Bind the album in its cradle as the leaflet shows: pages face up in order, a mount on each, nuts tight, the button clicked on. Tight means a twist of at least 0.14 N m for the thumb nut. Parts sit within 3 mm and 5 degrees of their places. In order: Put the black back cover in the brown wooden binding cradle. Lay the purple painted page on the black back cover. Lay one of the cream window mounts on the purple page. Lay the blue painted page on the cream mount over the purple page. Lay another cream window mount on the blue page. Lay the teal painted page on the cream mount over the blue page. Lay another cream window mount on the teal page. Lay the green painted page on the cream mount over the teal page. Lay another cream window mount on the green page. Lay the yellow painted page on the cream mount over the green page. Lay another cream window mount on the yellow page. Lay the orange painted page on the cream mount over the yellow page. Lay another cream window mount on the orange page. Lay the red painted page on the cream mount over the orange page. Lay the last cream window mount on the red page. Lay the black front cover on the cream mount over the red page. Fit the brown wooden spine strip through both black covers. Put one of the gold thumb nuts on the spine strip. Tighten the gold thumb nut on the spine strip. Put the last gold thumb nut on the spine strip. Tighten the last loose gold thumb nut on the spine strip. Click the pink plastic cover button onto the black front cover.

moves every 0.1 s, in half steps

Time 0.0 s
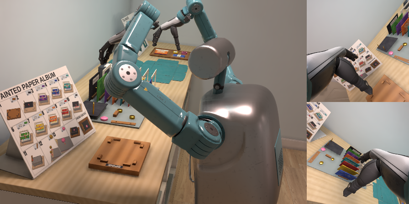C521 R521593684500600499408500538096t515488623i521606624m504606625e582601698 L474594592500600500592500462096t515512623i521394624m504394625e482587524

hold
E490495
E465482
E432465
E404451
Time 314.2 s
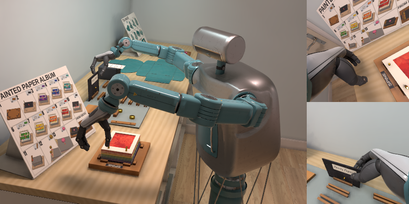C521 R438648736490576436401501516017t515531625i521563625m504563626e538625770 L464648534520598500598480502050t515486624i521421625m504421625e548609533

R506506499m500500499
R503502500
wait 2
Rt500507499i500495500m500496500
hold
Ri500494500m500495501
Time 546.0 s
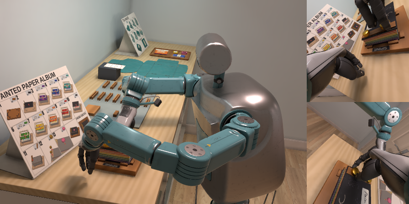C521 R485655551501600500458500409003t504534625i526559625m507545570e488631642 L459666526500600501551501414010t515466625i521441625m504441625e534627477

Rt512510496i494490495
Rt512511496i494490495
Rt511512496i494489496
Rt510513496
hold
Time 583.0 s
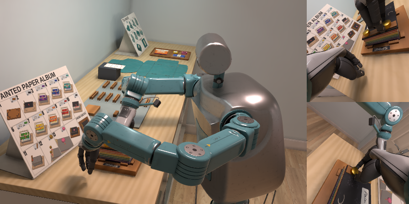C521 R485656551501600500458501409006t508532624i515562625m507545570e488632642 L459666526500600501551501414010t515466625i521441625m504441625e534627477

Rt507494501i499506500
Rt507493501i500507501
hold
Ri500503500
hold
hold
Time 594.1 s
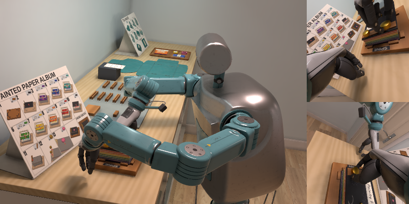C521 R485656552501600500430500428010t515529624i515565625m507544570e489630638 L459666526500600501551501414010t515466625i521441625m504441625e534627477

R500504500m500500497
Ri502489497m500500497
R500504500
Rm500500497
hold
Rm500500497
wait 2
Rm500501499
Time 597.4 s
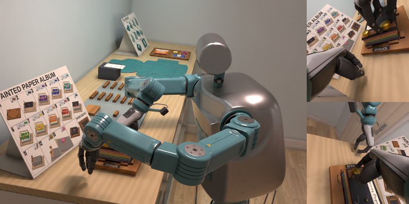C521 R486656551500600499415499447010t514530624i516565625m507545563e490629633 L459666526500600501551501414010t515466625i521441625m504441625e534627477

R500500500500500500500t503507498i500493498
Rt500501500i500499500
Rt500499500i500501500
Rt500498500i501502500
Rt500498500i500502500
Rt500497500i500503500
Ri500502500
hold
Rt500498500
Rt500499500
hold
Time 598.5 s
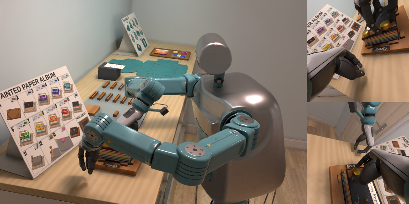C521 R486656551500600499415499447017t514525624i516569625m507545563e490629633 L459666526500600501551501414010t515466625i521441625m504441625e534627477

Rt500501500
hold
hold
hold
hold
hold
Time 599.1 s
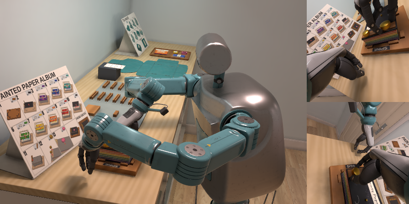C521 R486656551500600499415499447016t514525624i516569625m507545563e490629633 L459666526500600501551501414010t515466625i521441625m504441625e534627477

Rt501499500m500500501
R500500500500498500500
Rt500499500
R498500502500498500500
R498500502500498500500t501500500m500499504
Ri499500500m500499506
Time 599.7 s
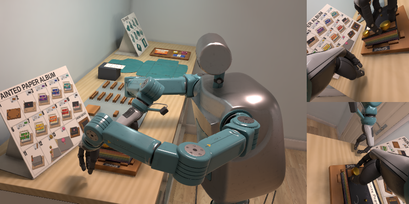C521 R485656552500600499416499446017t514525624i516569625m507544565e490629634 L459666526500600501551501414010t515466625i521441625m504441625e534627477

hold
R500500502m500500504
hold
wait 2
Rt500504500i500495500m499500503
R500502500t500505500
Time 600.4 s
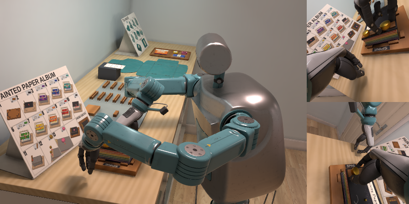C521 R486655552500600499416499446016t515525624i515569626m507543571e490629634 L459666526500600501551501414010t515466625i521441625m504441625e534627477

R500504500i500494500
R500506500t500505500i500493500
Rt500505500i500492500
Ri500497499
R500504502t502508498i502488497
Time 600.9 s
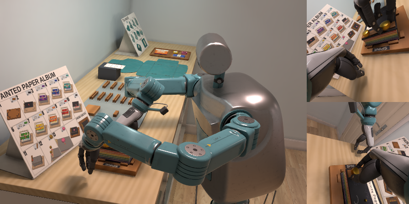C521 R486655552500600498416499446012t514528625i515566627m506543574e490629634 L460666526500600501551501414010t515466625i521441625m504441625e534627477

Rt502518494i503479492m500500497
R500504500t503526490i505471488
Ri505471488m500500497
Rt504526490i505471488m500500497
R498504502m500500497
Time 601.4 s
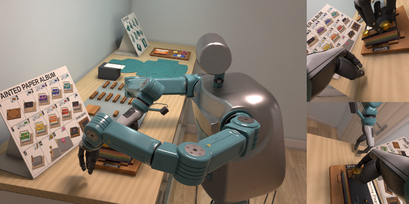C521 R486655551500600498416499445009t514530624i516564626m506544570e490629634 L460666526500600501551501414010t515466625i521441625m504441625e534627477

Rt504525491m500500497
Rm500500497
hold
Rm500500497
hold
Rm500500497
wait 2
Rm500501499
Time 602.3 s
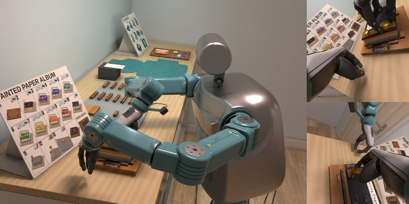C521 R485655552500600499416499446009t516530624i518563626m506545563e490629634 L459666526500600501551501414010t515466625i521441625m504441625e534627477

hold
R500504500
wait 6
R500502500500504500500
R502504500500512500500
R502504500500518500500
R500504500500520500500
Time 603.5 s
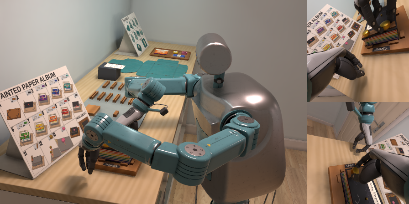C521 R485655552500600498413499451009t515530624i519563626m506545563e490629632 L459666526500600501551501414010t515466625i521441625m504441625e534627477

R500504500500520500500
R500504500500520500500
R500504500502522500500t507525491
R500504502502522500500
R498504502500522500500t507525491
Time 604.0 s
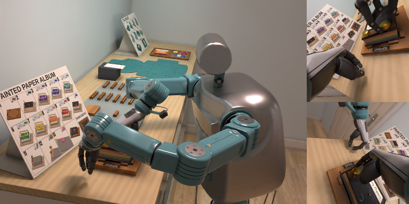C521 R486655551499600498405499470009t510531624i520563626m506545563e492628628 L460666526500600501551501414010t515466625i521441625m504441625e534627477

R498504500500524500500
R498504500502524500500
R498504502502524498500t511526491i500472488
R500500502500494500500
hold
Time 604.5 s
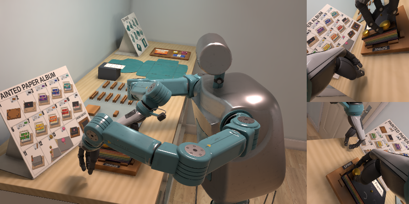C521 R486656551499600498402499481008t504531623i519562626m506545563e493628624 L460666525500600501551501414010t515466625i521441625m504441625e534627477

Rt515527491i502471488
R498500504
hold
R500500502500500500500t510517496i501482494
Rt502503499i500497499
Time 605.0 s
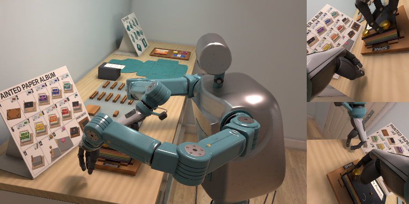C521 R486655551498600497403498476008t505530623i518562626m506545563e493628626 L459666526500600501551501414010t515466625i521441625m504441625e534627477

Rt500499500i500501500
Ri500502500
Rt500498500i500502500
Rt500498500i500503500
Rt503493500i499507499m500499503
Rt508493501i498507499m500499506
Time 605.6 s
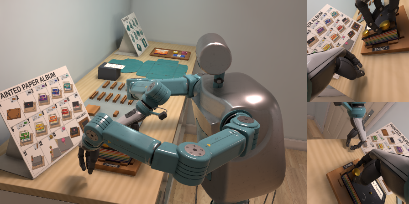C521 R486655551499600497403498477013t505528623i518566627m506545563e493628626 L459666526500600501551501414010t515466625i521441625m504441625e534627477

Rt511494501i498506498
Rt511497501i498501499m500500506
Rt509500501m500500507
Rt504505500i500497500m500500505
Rt500515497i501489498m500500501
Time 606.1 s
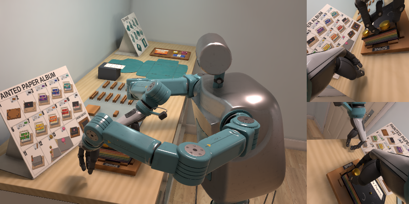C521 R486655551499600497403498477021t518522625i515572625m506543573e493628625 L459666526500600501551501414010t515466625i521441625m504441625e534627477

Rt499518496i502485497m500500497
R500502500t499516496i501485497
Rt500516496i501487497m500500497
Rt500514496i500490497m500500497
Rt500511497i500494498m500500497
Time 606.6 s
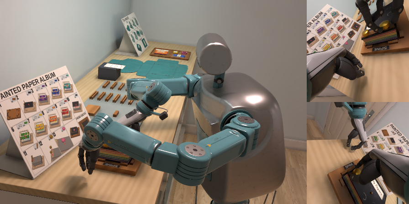C521 R486655550499600497403498477012t516527624i517565625m506543569e493628625 L460666526500600501551501414010t515466625i521441625m504441625e534627477

Rt500508498i500496499m500500497
Rt500505499i500499500m500500497
Rt499503499i499501500m500500497
Rt499501500i499503500m500501498
Rt499500500i499503500m500501500
Rt499500500i499503500m500500502
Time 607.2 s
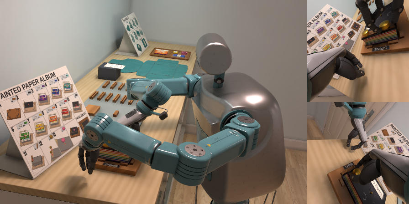C521 R486655551499600497403498477015t516526624i516568625m506544565e493628625 L460666526500600501551501414010t515466625i521441625m504441625e534627477

Rt499502500i500501500m500500503
Rt499506499i500496499m500500501
Rt500510497i501491498m500500499
Rt500511497i501490498m500500497
R496500502i501492498e498490504
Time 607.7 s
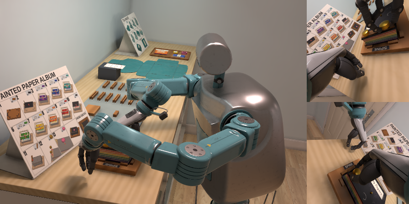C521 R486655551499600497403498477013t516527624i516566624m506544565e493628625 L460666526500600501551501414010t515466625i521441625m504441625e534627477

R496500502t500509498i500494499m500501498
Rt500507498i500496499m500501498
Rt500506499i500498500
Rt500505499i500499500
Rt499504499i499500500
R496500502500492500500t499502500i499501500m500500501
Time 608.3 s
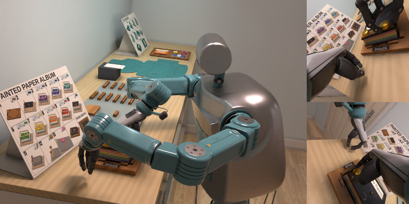C521 R486655551499600497403498477014t517527624i516566625m506545563e493627625 L460666526500600501551501414010t515466625i521441625m504441625e534627477

R496500504500468500500t499501500i499502500m500499502
R494500506500448500500i500503500m500499503
R500500500500514500500m500499504
hold
Rt497504499i500499500
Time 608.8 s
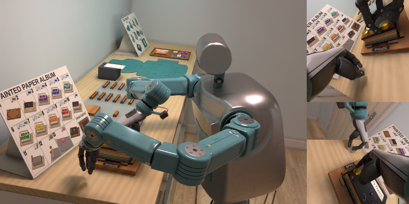C521 R487655550500600497404499473015t516527624i516569625m506544567e492628626 L460666525500600501551501414010t515466625i521441625m504441625e534627477

Rm500500501
Rm500500501
R498500500500502500500t499501500
R498500500500504500500t499497500i500504500m500500502e500490500
R498500500500506500500t499491501i500509501m500500505
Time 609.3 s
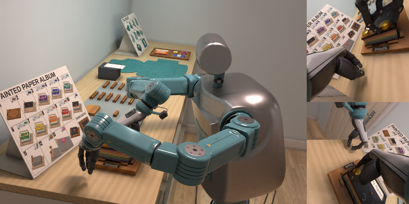C521 R486655551499600497403499475017t516525624i516570625m506544569e492627626 L459666526500600501551501414010t515466625i521441625m504441625e534627477

R500500500500508500500t499489500i500510501m500500505e502486496
R502502500500508500500t499490500m500500505
R502500500500508500500e504488496
R500500500500508500500t500498500m500500501
R500500500500508500500e502486494
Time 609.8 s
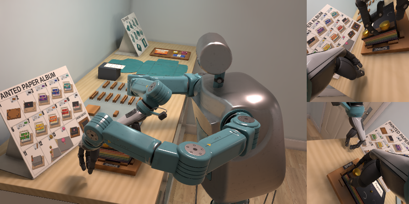C521 R486655551499600497402499483032t515515624i516578626m506544574e493624625 L460666526500600501551501414010t515466625i521441625m504441625e534627477

R500502500500508500500
R500500498500508500500
Re504490498
R500498500
hold
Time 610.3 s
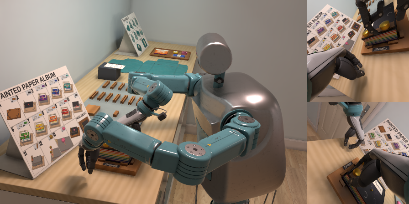C521 R486655551499600497401499487032t515515624i516578626m506544574e494622624 L460666526500600501551501414010t515466625i521441625m504441625e534627477

hold
hold
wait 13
R500500500500498500500
R498500502500492500500
R498500504500490500500
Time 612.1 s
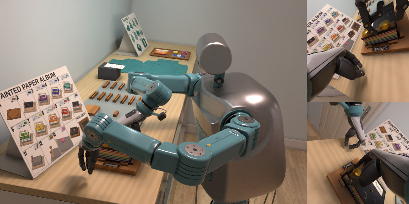C521 R486655551499600497401499483032t515515624i516578626m506544574e493622625 L459666526500600501551501414010t515466625i521441625m504441625e534627477

R498500504500492500500
hold
R498500502500498500500
hold
R500500502
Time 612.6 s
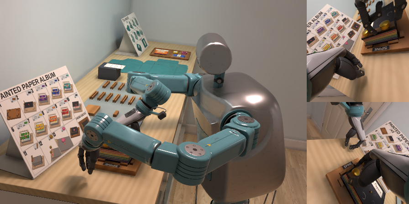C521 R486655551499600497402499480032t515515624i516578626m506544574e492622627 L459666526500600501551501414010t515466625i521441625m504441625e534627477

R500500502
hold
hold
hold
Rt500506500i500495500
hold
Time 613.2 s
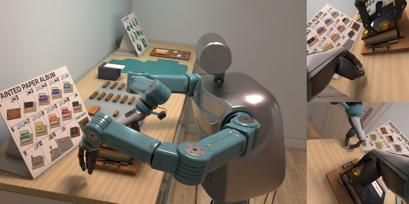C521 R486655552499600497402499480030t515516624i516578626m506544574e492622627 L459666526500600501551501414010t515466625i521441625m504441625e534627477

hold
Rt500504500i499495500
Rt500504500i499495500
R500502502i500494500
R500504502t500504500i500493499
Rt500504500i500492499
R500504500t500504500
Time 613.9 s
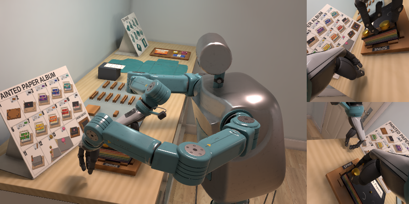C521 R486655551499600497402499480021t515523625i516574626m506543574e492622627 L459666526500600501551501414010t515466625i521441625m504441625e534627477

Rt500505500
Rt500505500i499493500
Rt500501499i499493499
Ri500492499
R498506502i500490499
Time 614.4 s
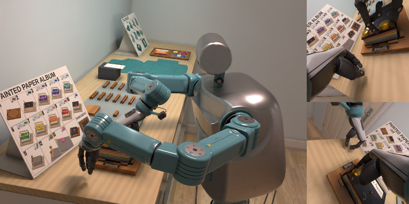C521 R486655551499600497402499480019t514523624i515570626m506543574e492622627 L459666526500600501551501414010t515466625i521441625m504441625e534627477

Rt501501500
R500504502t501500500i500491499
Ri500489499
R500504502i500489499
Ri500488498
